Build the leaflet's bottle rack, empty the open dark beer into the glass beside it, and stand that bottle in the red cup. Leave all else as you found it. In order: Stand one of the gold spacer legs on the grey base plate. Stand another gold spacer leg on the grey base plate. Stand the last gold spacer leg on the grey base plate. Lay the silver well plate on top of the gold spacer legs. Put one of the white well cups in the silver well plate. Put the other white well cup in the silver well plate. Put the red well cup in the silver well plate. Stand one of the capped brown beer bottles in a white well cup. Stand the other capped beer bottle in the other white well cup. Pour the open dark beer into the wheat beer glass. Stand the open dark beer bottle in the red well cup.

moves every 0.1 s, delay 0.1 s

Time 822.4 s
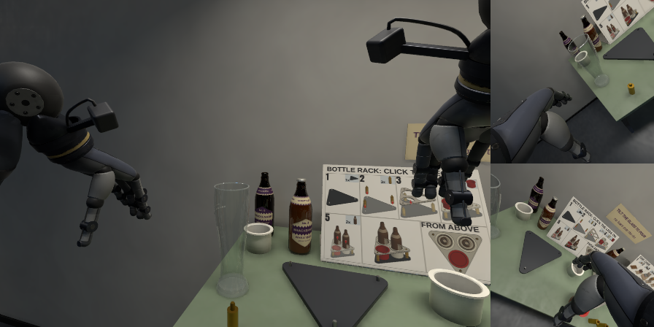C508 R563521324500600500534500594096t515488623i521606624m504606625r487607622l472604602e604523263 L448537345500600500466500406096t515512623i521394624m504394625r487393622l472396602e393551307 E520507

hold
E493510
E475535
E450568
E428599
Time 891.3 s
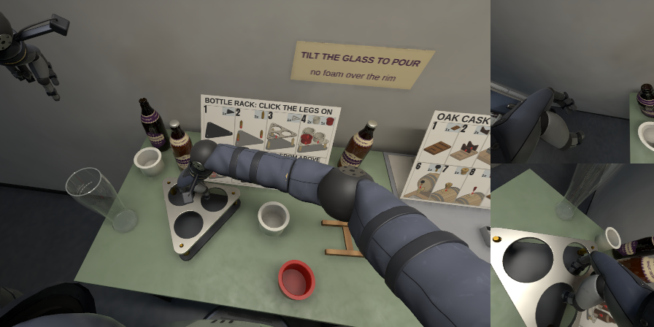C555 R467663337527596498408527528048t516523625i523584627m505588627r492535584l478542587e545590299 L385591371492600501554505416041t515481625i524425625m506425625r490460566l478461560e370549275 E509554

R501494499t500475500i500519498m501516499r499502491l500500484
R501485499t500482499i500516498r499502493l500500489
R510477500500501500500t500490499i500508499
R525472500500503500500t499492498r500502496l500500496
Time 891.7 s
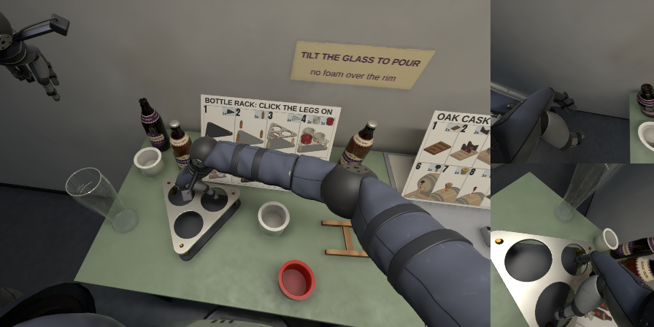C555 R468659337527596498408527528096t516494624i523605624m506606625r490539569l479538563e546589300 L385591371492600501554505416041t515481625i524425625m506425625r490460566l478461560e370549275 E509554

R538471501500505500500r500500499l500500498
R545472502499505500500t500497499r500501499
R546472502499506500500l500501499
R545471502499506500500l500501499e545484500
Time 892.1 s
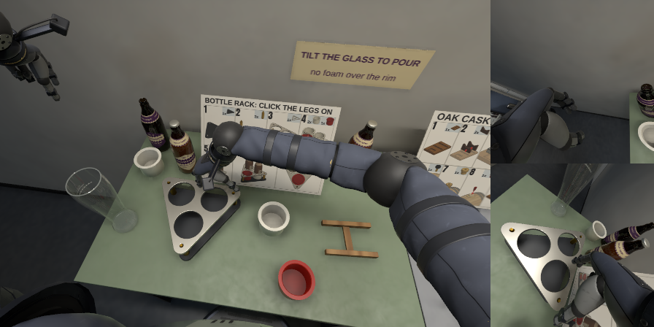C555 R484647337527596496410527534096t515488623i523606624m506606625r490540567l479538560e564585302 L385591371492600501554505416041t515481625i524425625m506425625r490460566l478461560e370549275 E509554

R545471502499506500500e544482498
R546473502499506500500
R546473502499506499500
R546472502500506499500
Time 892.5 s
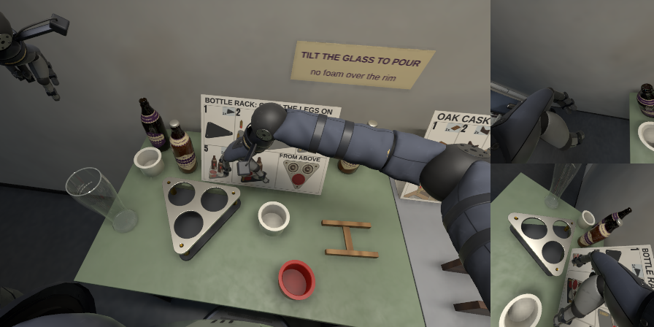C555 R504634338526596493413526542096t515488623i523606624m506606625r490541566l479539560e584578301 L385591371492600501554505416041t515481625i524425625m506425625r490460566l478461560e370549275 E509554

R546472503500506500500
R547473504499506500500
R547474504499506499500
R546475502499505499500e533482482
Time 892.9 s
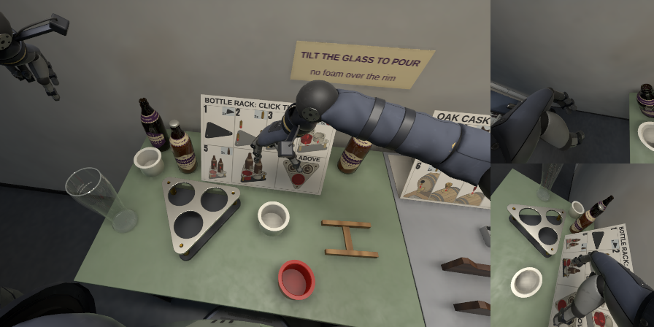C555 R525622340525596491418526550096t515488623i523606624m506606625r490541566l479539560e600572295 L385590371492600501554505416041t515481625i524425625m506425625r490460566l478461560e370549275 E509554

R547474501500505500500
R547473500500506500500
R547472500499506500500
R546473501499506499500
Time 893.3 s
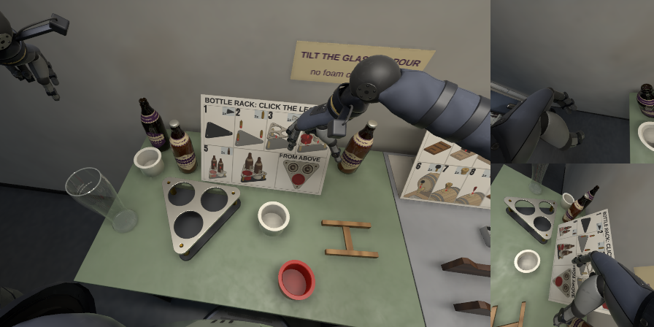C555 R545610340525596489422526557096t515488623i523606624m506606625r490541566l479539560e615564286 L385590371492600501554505416041t515481625i524425625m506425625r490460566l478461560e370549275 E509554

R546474502500506499500
R546474502500506500500
R547474503500506500500
R546475503499505500500e515485480
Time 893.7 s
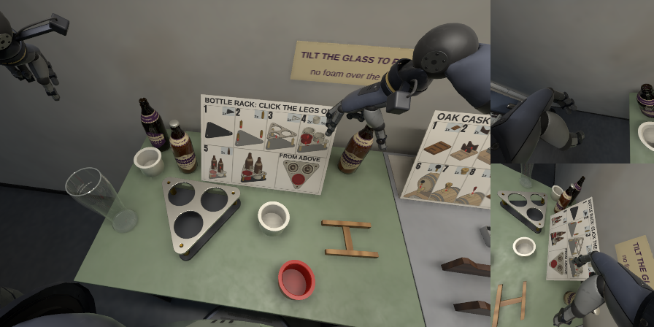C555 R566599340523596487428526564096t515488623i523606624m506606625r490541566l479539560e624559276 L385590371492600501554505416041t515481625i524425625m506425625r490460566l478461560e370549275 E509554

R539479502499504500500
R527484500500504499500
R514491500
R505496501
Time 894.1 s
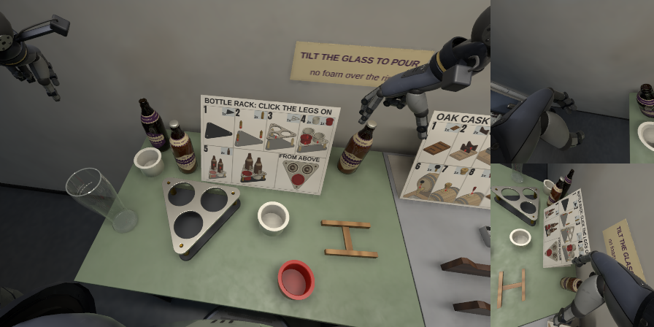C555 R580591341523596485432527568096t515488623i523606624m506606625r490541566l479539560e629554269 L385591371492600501554505416041t515481625i524425625m506425625r490460566l478461560e369549275 E509554

hold
hold
R500500499
hold
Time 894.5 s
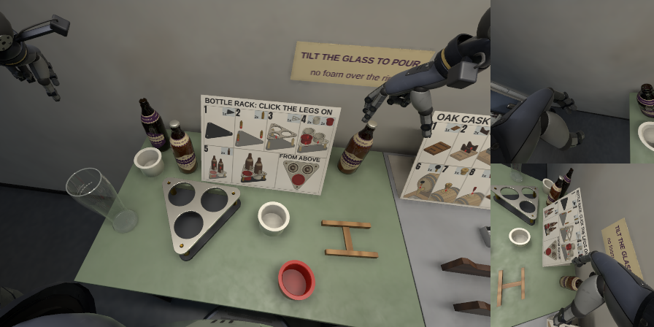C555 R581590341523596485432527568096t515488623i523606624m506606625r490541566l479539560e630554269 L385591371492600501554505416041t515481625i524425625m506425625r490460566l478461560e370549275 E509554

hold
hold
hold
hold
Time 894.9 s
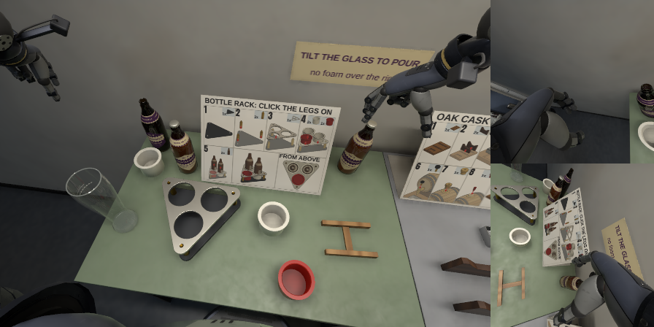C555 R581590341523596485432527568096t515488623i523606624m506606625r490541566l479539560e630554269 L385591371492600501554505416041t515481625i524425625m506425625r490460566l478461560e370549275 E509554

hold
hold
hold
hold
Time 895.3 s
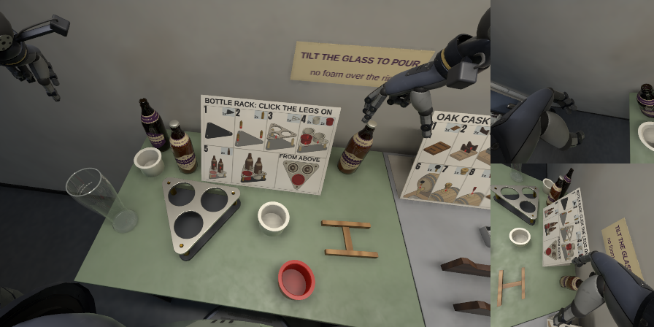C555 R581590341523596485432527568096t515488623i523606624m506606625r490541566l479539560e630554269 L385591371492600501554505416041t515481625i524425625m506425625r490460566l478461560e370549275 E509554

hold
hold
hold
hold
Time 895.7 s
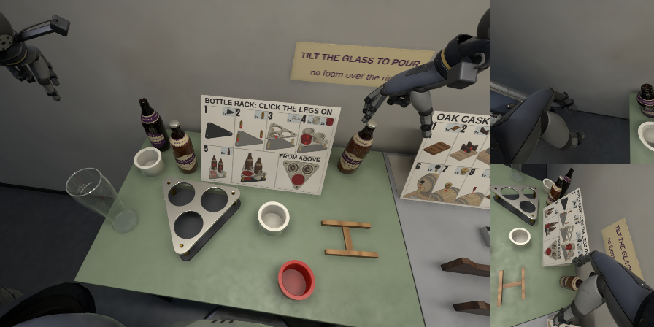C555 R581590341523596485432527568096t515488623i523606624m506606625r490541566l479539560e630554269 L385591371492600501554505416041t515481625i524425625m506425625r490460566l478461560e370549275 E509554

hold
hold
hold
hold
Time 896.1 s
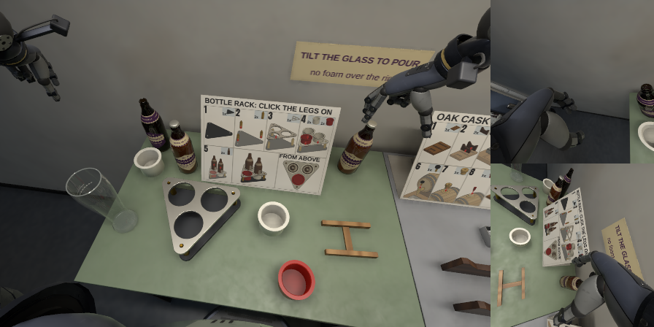C555 R581590341523596485432527568096t515488623i523606624m506606625r490541566l479539560e630554269 L385591371492600501554505416041t515481625i524425625m506425625r490460566l478461560e370549275 E509554

hold
hold
hold
hold
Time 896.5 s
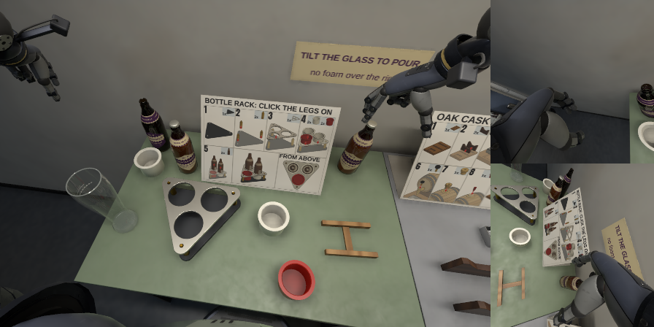C555 R581590341523596485432527568096t515488623i523606624m506606625r490541566l479539560e630554269 L385591371492600501554505416041t515481625i524425625m506425625r490460566l478461560e370549275 E509554

hold
L502508501500499499500t500495500i500504500m500505500
L506517503499499498500
L511528506498498497500t499495500i500504500m500505500
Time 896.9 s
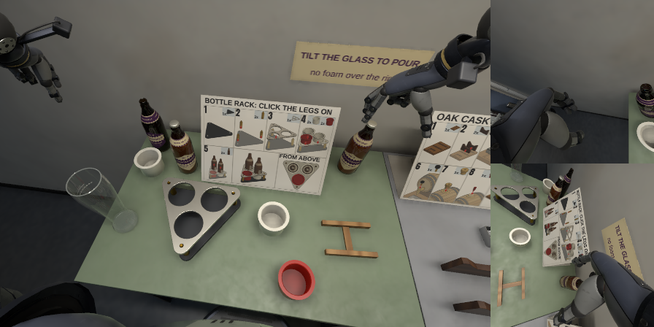C555 R581590341523596485432527568096t515488623i523606624m506606625r490541566l479539560e630554269 L385593372493600501554504416037t516479625i524427625m506427625r490460566l478461560e370550275 E509554

L514536509498497496500t500493499i499503500r500499499l501500499
L517543511498497496500t500499500i500501500r500499500l501500500e508505519
L518546512498497496500
L518544511498496495500
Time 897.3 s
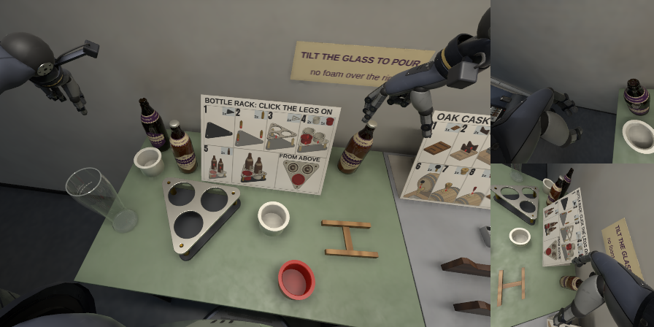C555 R581590341523596485432527568096t515488623i523606624m506606625r490541566l479539560e630554269 L392610376499600497558498418028t515474624i524431625m506431625r490460566l479461559e373551282 E509554

L518545508498496495500
L518543508498497495500
L517542508498497495500
L516543508498496495500
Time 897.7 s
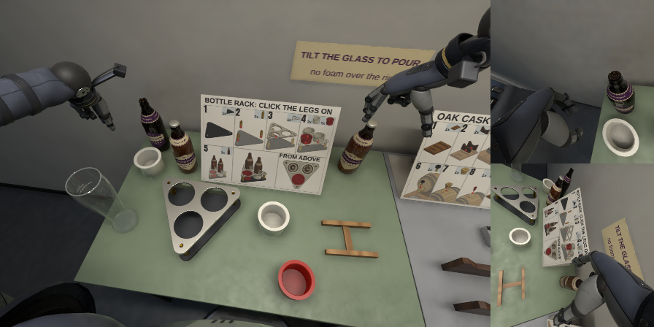C555 R581590341523596485432527568096t515488623i523606624m506606625r490541566l479539560e630554269 L400629380507600494562491422030t515475625i524430625m506431625r490459566l479461560e378557291 E509554

L516545508498496496500
L514545508499497497500e519515519
L511542507499498497500e518517515
L506531505e513514509
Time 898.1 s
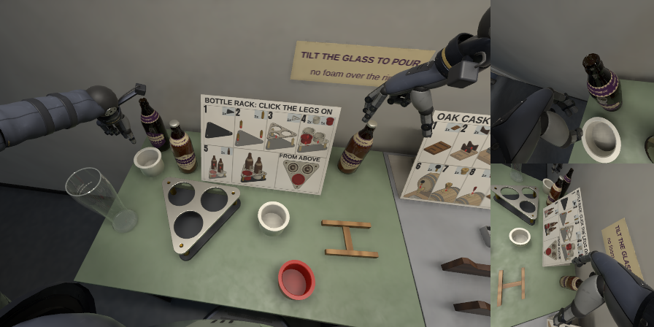C555 R581590341523596485432527568096t515488623i523606624m506606625r490541566l479539560e630554269 L407649383513599491565485425030t515475625i524430625m506431625r490459566l479461560e386565299 E509554

L502521501
L500509500
L500503499
hold
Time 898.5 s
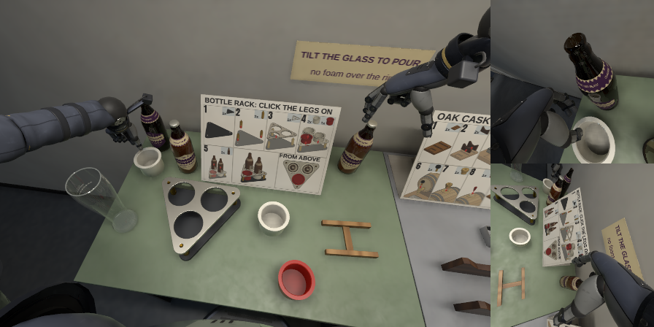C555 R581590341523596485432527568096t515488623i523606624m506606625r490541566l479539560e630554269 L408657384514599491565484426030t515475625i524430625m506431625r490459566l479461560e390569302 E509554

hold
L500499500
hold
hold
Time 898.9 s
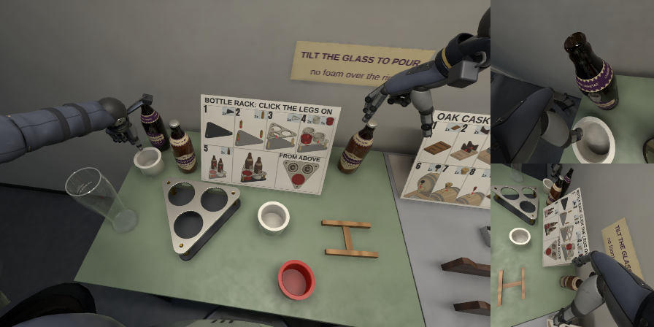C555 R581590341523596485432527568096t515488623i523606624m506606625r490541566l479539560e630554269 L408657384514599491565484426030t515475625i524430625m506431625r490459566l479461560e390569302 E509554

L499499500
hold
hold
hold
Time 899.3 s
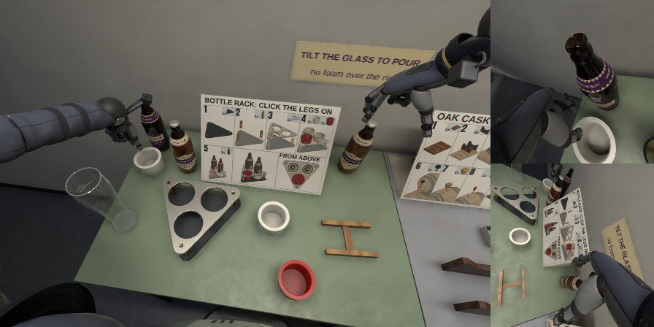C555 R581590341523596485432527568096t515488623i523606624m506606625r490541566l479539560e630554269 L408657384514599491565484426030t515475625i524430625m506431625r490459566l479461560e390569302 E509554

L501505500
L502511500
L501517500
L501519500
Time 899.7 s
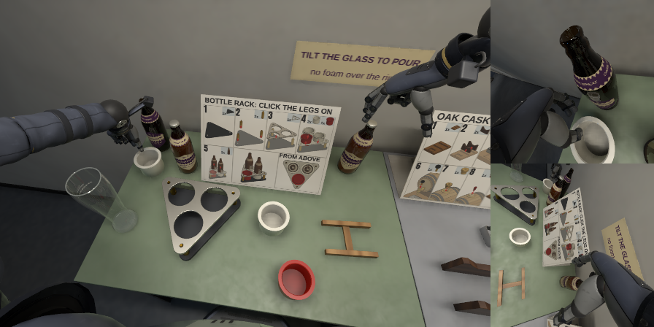C555 R581590341523596485432527568096t515488623i523606624m506606625r490541566l479539560e630554269 L408660384514599491565484426030t515475625i524430625m506431625r490459566l479461560e391570302 E509554

L500517500
L500512500
L501506499
hold
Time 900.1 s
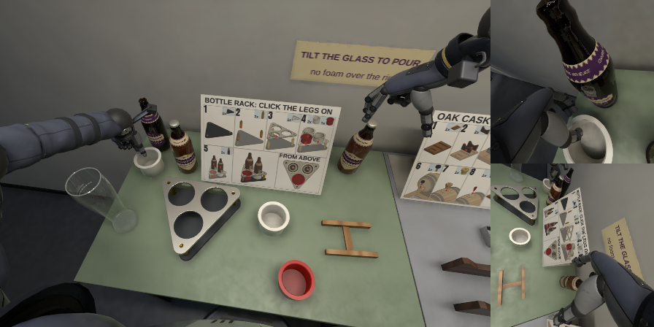C555 R581590341523596485432527568096t515488623i523606624m506606625r490541566l479539560e630554269 L409666384514599491565484426030t515475625i524430625m506431625r490459566l479461560e394574303 E509554

hold
hold
L499500500t500495500i500504500m500505500
hold
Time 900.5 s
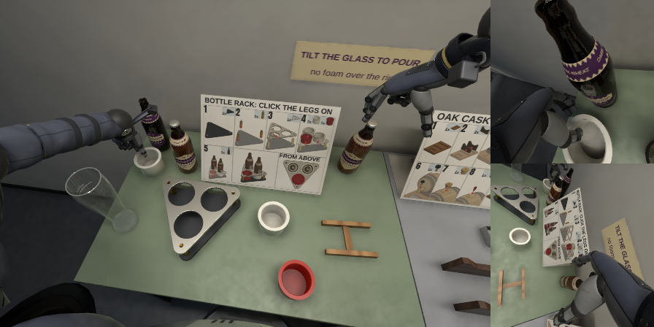C555 R581590341523596485432527568096t515488623i523606624m506606625r490541566l479539560e630554269 L409667384514599491565484426030t515475625i524430625m506431625r490459566l479461560e394574304 E509554

Lt500495500i500504500m500505500
Lt500495500i500504500m500505500
Li500504500m500505500
Lt500495500i500505500m500505500
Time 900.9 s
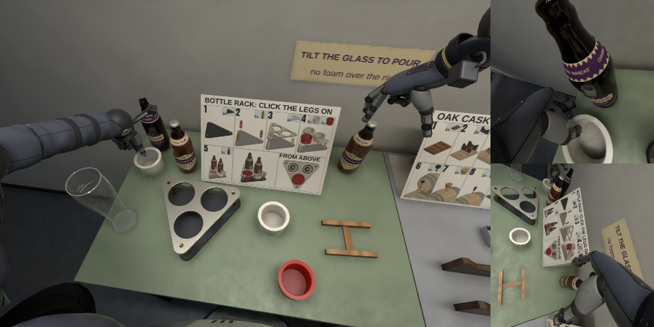C555 R581590341523596485432527568096t515488623i523606624m506606625r490541566l479539560e630554269 L408667384514599491565484426017t515469625i524436625m506438625r490459566l479461560e394574303 E509554

Lt500495500i500505500m500505500
Lt499495500i500505500m500505500
Lt499495500i500505500m500505500
Li499505500m500501500
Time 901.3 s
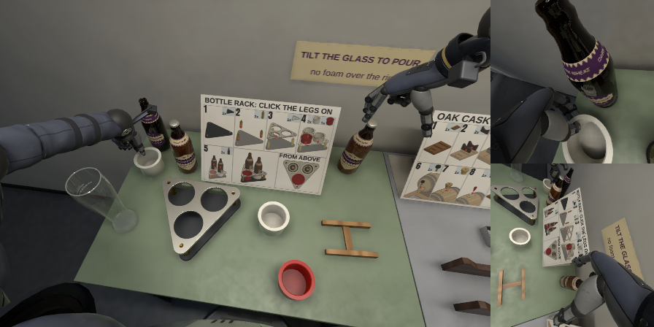C555 R581590341523596485432527568096t515488623i523606624m506606625r490541566l479539560e630554269 L408667384514599491565484426006t515464625i524442625m506443626r490459566l479461560e394574303 E509554

Lt500497499i499501500m500502499
Lt502485494i498506497m499507496r500500498l500500498
Lt503474488i498511494m499513493r500500497
Lt504470485i497515493m499515492r500500497l500500497
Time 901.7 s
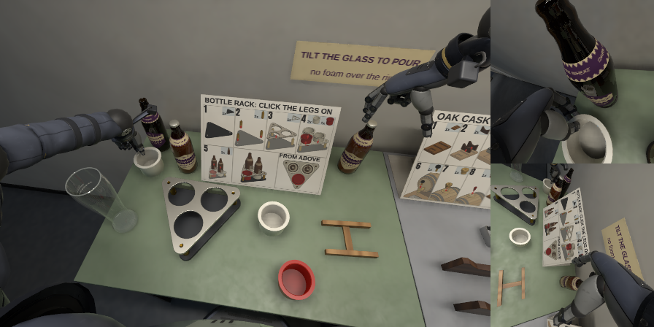C555 R581590341523596485432527568096t515488623i523606624m506606625r490541566l479539560e630554269 L408667384514599491565484426001t515461624i523444625m506445625r490460565l479461559e394574303 E509554

Lt503474487r500500497
L500499500r500500497l501499497
L501493500r500500497
L502485501r500500497l501499498
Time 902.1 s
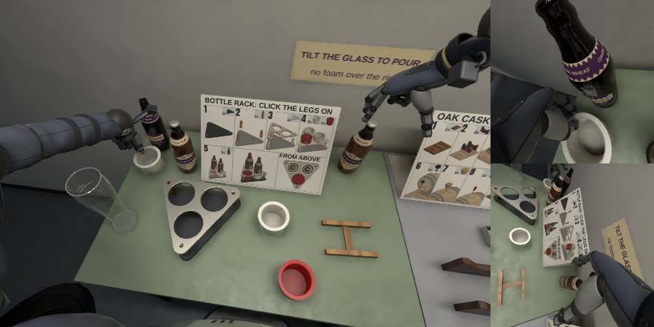C555 R581590341523596485432527568096t515488623i523606624m506606625r490541566l479539560e630554269 L409666384514599491565484426000t516458623i523444624m507445625r490460561l479460555e394574303 E509554

L505472498500503500500m498515492r500499497l500500498
L508460493500506500500e483478491
L511454488500509500500t502475488i498513495r500499497l500500498e480476487
L516455484500511499500e481478486
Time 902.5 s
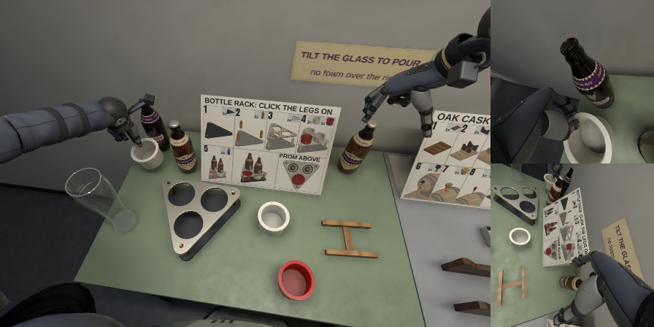C555 R581590341523596485432527568096t515488623i523606624m506606625r490541566l479539560e630554268 L411653382513599491560484422000t516458623i523445624m509445625r490459558l479460553e389569301 E509554

L524464478499513499500
L532475471499514500500i497512495m496516491r500499499l500499499
L537487467499513500500
L539496466499512500500
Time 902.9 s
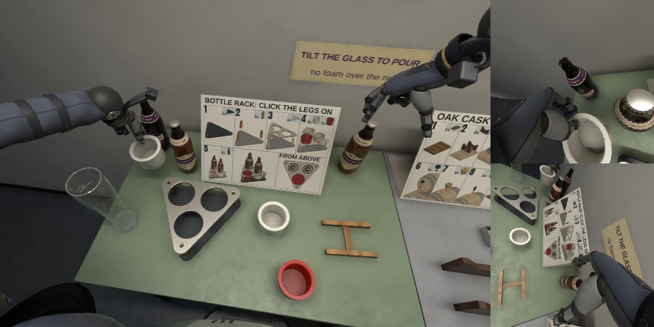C555 R581590341523596485432527568096t515488623i523606624m506606625r490541566l479539560e630554269 L423639372511599488544485412000t516458623i524445625m506446625r490458556l478459551e382561295 E509554

L539499467499512499500
L539498468500512499500
L538499469500511500500e503500504
L535502471499510500500
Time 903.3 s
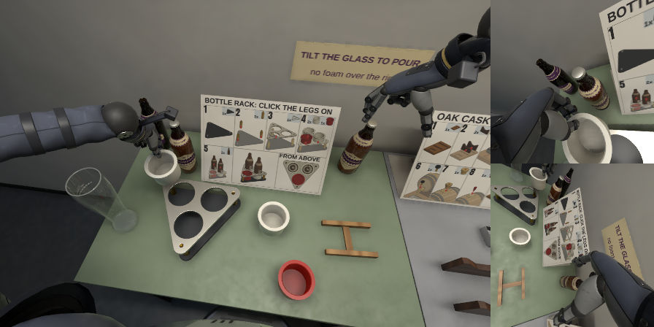C555 R581590341523596485432527568096t515488623i523606624m506606625r490541566l479539560e630554269 L440638357509599487528484405000t515458623i524445625m505446625r490458556l478459551e380562292 E509554

L525509480499508499500
L513516490
L505513496
L501505499
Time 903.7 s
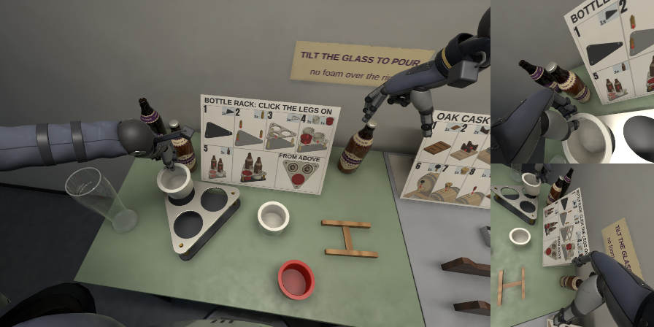C555 R581590341523596485432527568096t515488623i523606624m506606625r490541566l479539560e629554269 L449642349508599485519484403000t515459623i524445625m505446625r490458556l478459551e382563295 E509554

hold
hold
Lt501475488m500514491r499499500
L500500500499500501500
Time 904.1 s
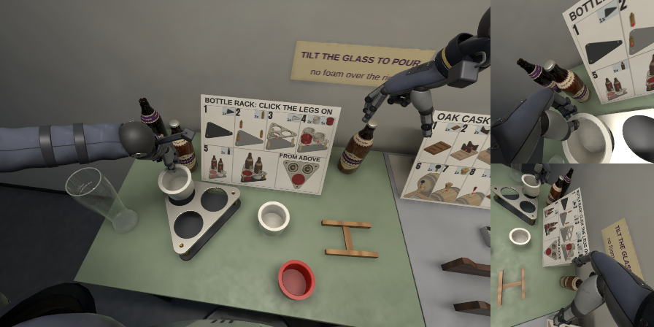C555 R581590341523596485432527568096t515488623i523606624m506606625r490541566l479539560e630554269 L449643349508598485519484403000t515458623i524445625m505446625r490458556l478459551e382564295 E509554

L501503500497500501500
L502506500495500502500
L502509499494500503500
L502511499493500503500
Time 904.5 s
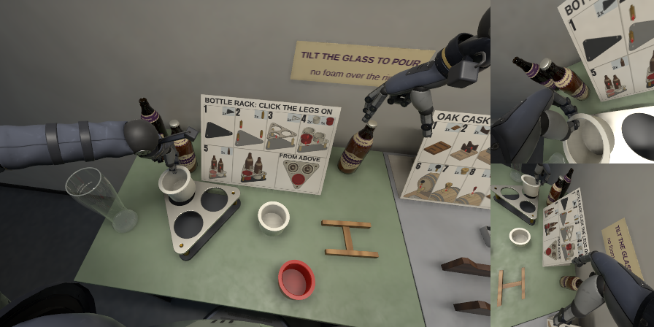C555 R581590341523596485432527568096t515488623i523606624m506606625r490541566l479539560e630554269 L449645349506598480519479404000t516459623i524446624m509446625r490457556l478459551e384565297 E509554

L501514499
L501517500
L501522500
L502526499e509509506
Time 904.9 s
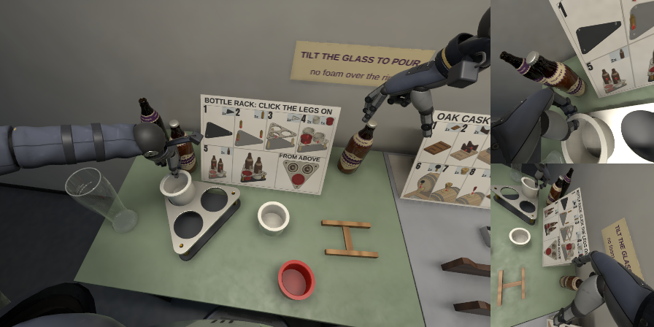C555 R581590341523596485432527568096t515488623i523606624m506606625r490541566l479539560e630554269 L449651349504597475520475405000t514458623i524447624m509446625r490457556l478459551e387567299 E509554

L502527497t503477489i498509496m496517490
L503523495t505480490i497511495m495519489
L504514494t507483492m496521488
hold
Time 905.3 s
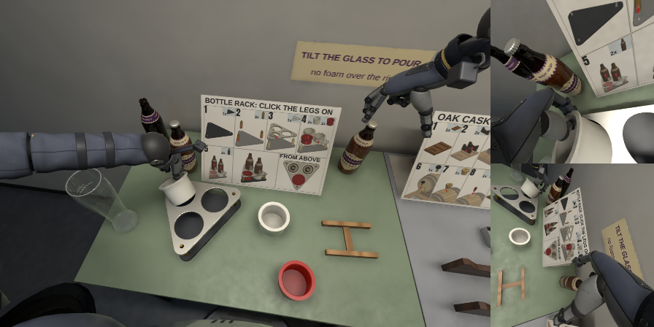C555 R581590341523596485432527568096t515488623i523606624m506606625r490541566l479539560e630554268 L450660350504597475520475405000t510454620i523445624m507442626r490457556l478459551e390570301 E509554

hold
Lt510484494i498513495m497522487
Lt508486495i498511495m497518490
Lt504494498i499505498m499508496
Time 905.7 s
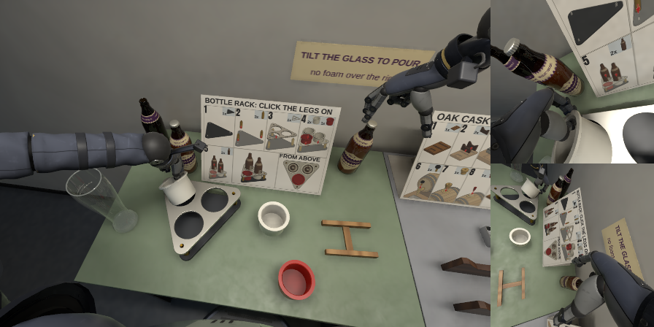C555 R581590341523596485432527568096t515488623i523606624m506606625r490541566l479539560e630554269 L450660350504597475520475405000t510454621i523445624m507442626r490457556l478459551e390571301 E509554

Lt500500499i500499500m501500500
Lt500502500i500498500m500499500
Lt500503500i500497500m500498499
Lt500504501i500497500m500496500
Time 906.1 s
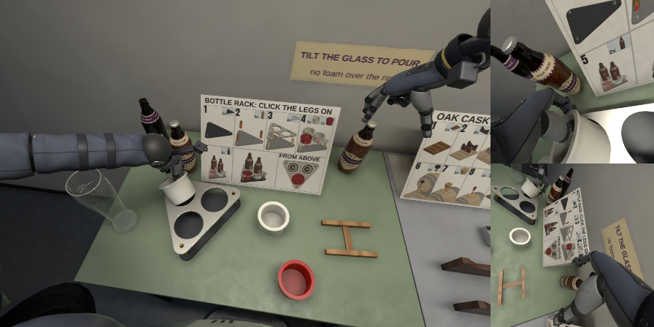C555 R581590341523596485432527568096t515488623i523606624m506606625r490541566l479539560e630554269 L450660350504597475520475405000t509456620i523443624m508441625r490457556l478459551e390571301 E509554

Lt502514502i500489500m500488500r500502503l500500502
L500503497t505519503i501486501m500486500r500503504l500501503
Lt504514503i500484502m499486501r500502506l501502506
L499503500t503507502i501485502m499489502
